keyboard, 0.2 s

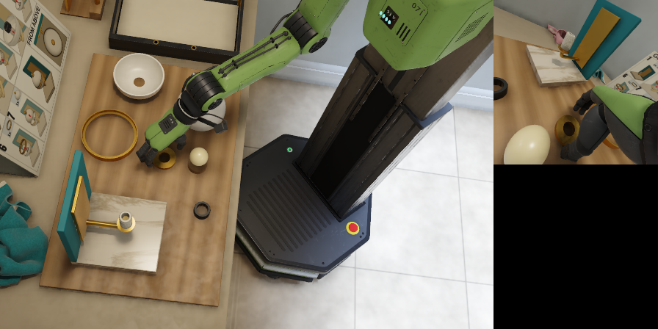R -4 1311 608, 0 100 0, -85 0 -52, 71, tips 15 4 125, 23 90 125, 6 90 125, -10 40 66. Base. Camera 1357, 14 90 41, 99 -15 0

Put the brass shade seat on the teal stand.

> f4 x1
